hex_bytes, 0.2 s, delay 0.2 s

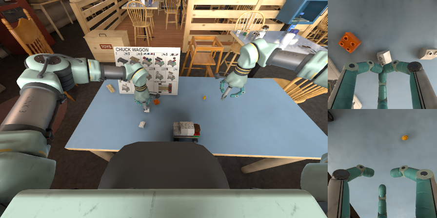R 344 434 434, 0 100 0, 69 0 73, 40, tips 0 -28 133, 24 14 133, -25 14 133. L -120 530 436, 0 100 0, 27 0 -96, 2, tips 0 10 130, 8 -4 129, -7 -4 129. Base. Head 0 52. Camera 1282, 0 79 62, 100 0 0

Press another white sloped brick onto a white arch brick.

800800800800800800B74800800800800800800800800800800800800800800800EFC800800800800800800800800800800800800800800
